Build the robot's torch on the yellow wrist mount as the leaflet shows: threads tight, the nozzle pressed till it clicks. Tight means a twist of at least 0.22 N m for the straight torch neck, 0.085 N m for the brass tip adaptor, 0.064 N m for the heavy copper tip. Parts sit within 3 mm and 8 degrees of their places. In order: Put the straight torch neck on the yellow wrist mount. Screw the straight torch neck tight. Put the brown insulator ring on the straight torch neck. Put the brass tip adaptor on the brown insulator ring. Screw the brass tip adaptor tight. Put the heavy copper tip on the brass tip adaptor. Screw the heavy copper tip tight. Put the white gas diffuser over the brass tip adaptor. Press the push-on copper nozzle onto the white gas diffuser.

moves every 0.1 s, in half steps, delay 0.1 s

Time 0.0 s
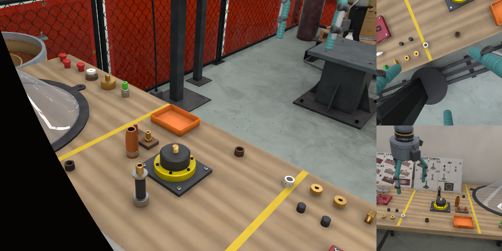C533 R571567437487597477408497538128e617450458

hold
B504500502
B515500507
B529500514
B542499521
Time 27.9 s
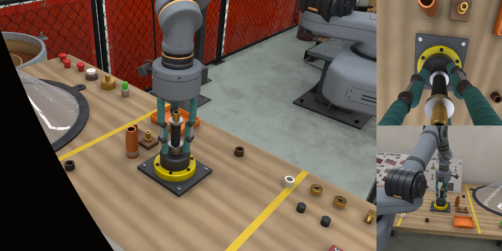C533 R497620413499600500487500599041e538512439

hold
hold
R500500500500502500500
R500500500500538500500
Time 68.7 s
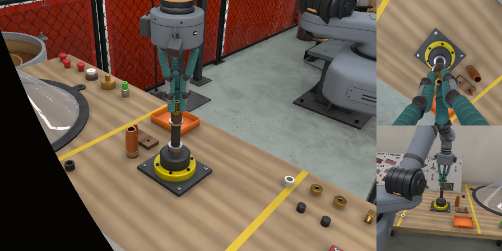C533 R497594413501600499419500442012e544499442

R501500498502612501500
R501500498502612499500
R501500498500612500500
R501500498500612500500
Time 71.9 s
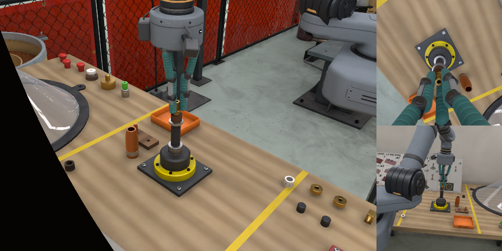C533 R497594413501600500451501413012e543500441

hold
hold
R501500498500534500500
R501500498500570500500
R501500498500584500500
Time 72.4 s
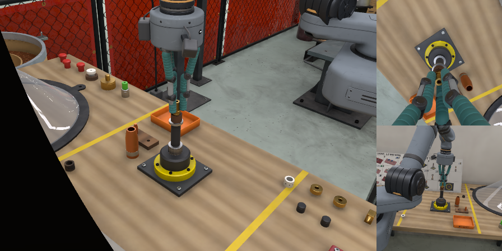C533 R497594413501600500443501418012e543499441

R501500498500584500500
R501500498500584500500
R501500498500586500500
R501500498500586500500
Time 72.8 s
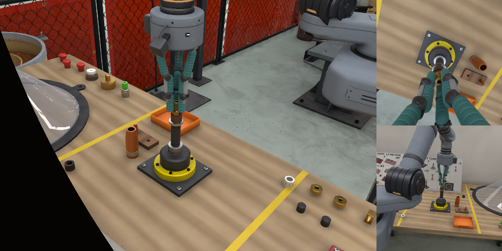C533 R497594413501600499406500467012e544499441

R501500498500584500500e499502502
R501500498500584500500
R501500498500584500500
R501500498502584501500
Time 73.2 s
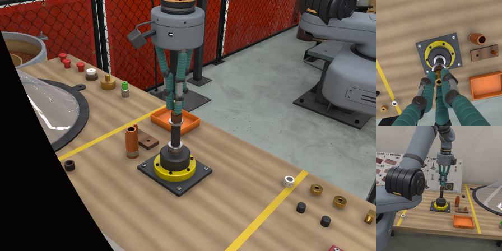C533 R497594413500600499404500530012e544499442

R501500498502580501500
R501500498500552500500
hold
R500500500500496500500
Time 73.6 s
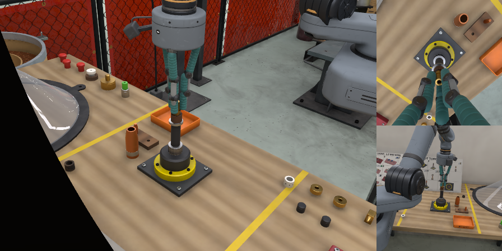C533 R497594413499600499432500573012e544498441

hold
hold
hold
hold
R500500500500534500500
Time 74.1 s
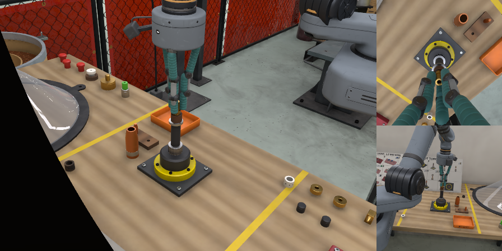C533 R497594413499600499431500572012e544498441

R500500500500562500500
R500500500500548500500
hold
hold
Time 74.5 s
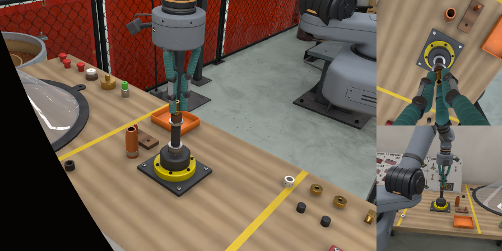C533 R497594413499600500454500589012e544498441

R500500500500500500500
hold
R500500500500502500500
R500500500500510500500
R500500500500516500500
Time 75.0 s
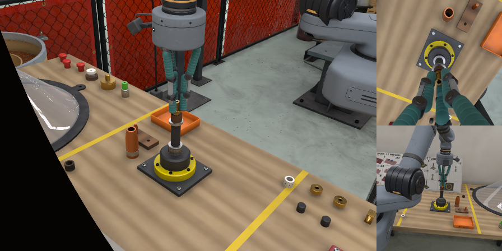C533 R497594413499600500456500590012e544498441

R500500500500512500500
hold
R500500500500502500500
hold
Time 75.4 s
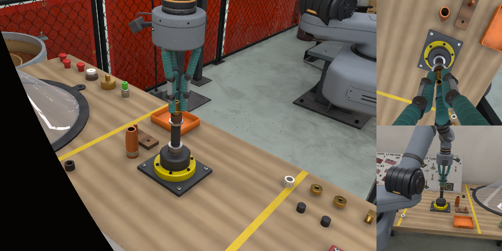C533 R497594413499600500463500593012e544498441

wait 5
R499500502
hold
hold
R499500502500500500514
hold
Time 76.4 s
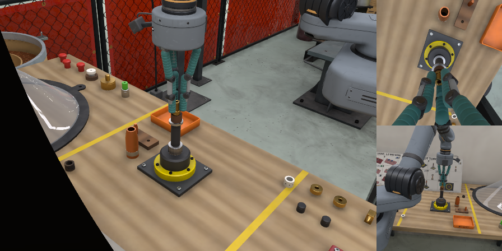C533 R497594413499600500464500593012e544498441

hold
R500500500
hold
hold
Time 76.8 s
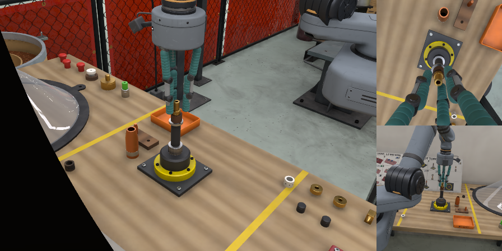C533 R497594413499600500464500593026e544498441

hold
hold
R501500498500454500495
R501500498500408500500
R501500498500388500500
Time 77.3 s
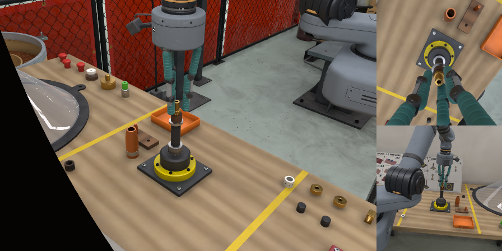C533 R497594413499600500444500583022e544498441

R502500501500396500500
R502500501500434500500
hold
hold
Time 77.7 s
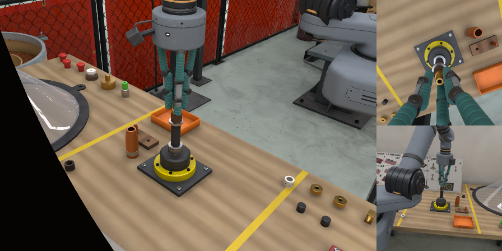C533 R497594413499600500407499536021e544498441

R499500502498500499479
hold
hold
hold
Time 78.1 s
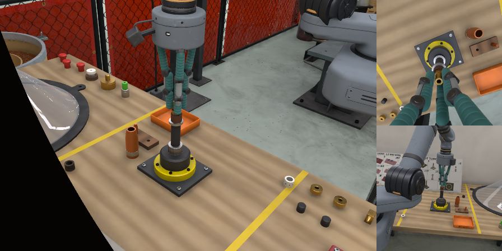C533 R497594413500600499407500535014e544498442

hold
R500500500
hold
hold
R500500500500518500500
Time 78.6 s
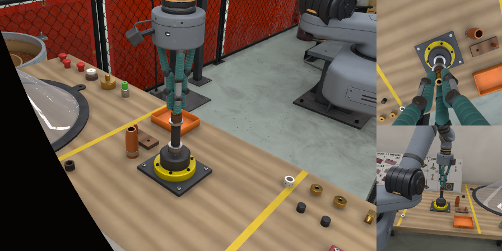C533 R497594413499600499406500535012e544498442

R500500500500534500500
R500500500500528500500
hold
hold
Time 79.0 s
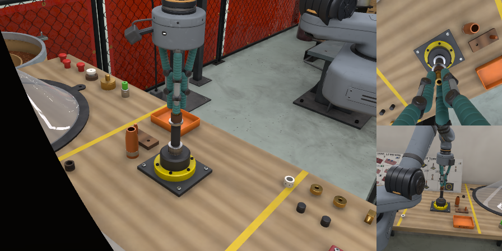C533 R497594413499600499413500550012e544498441

R500500500500520500500
R500500500500540500500
R500500500500548500500
R500500500500546500500
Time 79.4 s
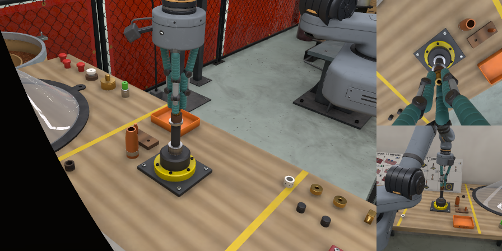C533 R497594413499600499422500562012e544498441

R500500500500494500500
hold
hold
hold
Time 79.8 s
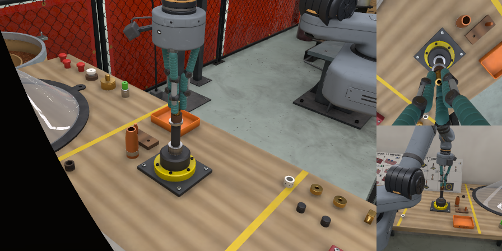C533 R497594413499600499426500567012e544498441

hold
R500500500500500500517
hold
hold
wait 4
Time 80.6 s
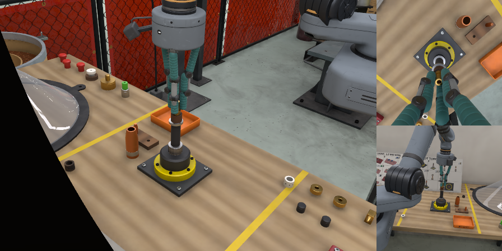C533 R497594413499600499426500567016e544498441

hold
hold
hold
R500474500499480502497
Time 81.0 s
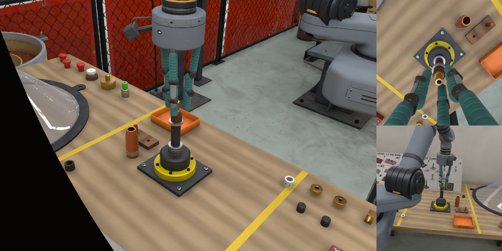C533 R497594413499600499426500567029e544498441

R494452505498458508507
R482450520494440521500
R466466536492430535500
R457490548496424543500
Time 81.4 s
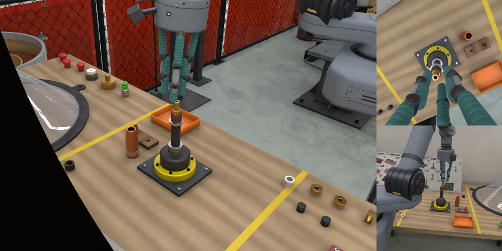C533 R494586415489599495408491538026e549493445

R456512550503422540500
R459528546514420531500
R462536545525418522500
R462540543528416517500
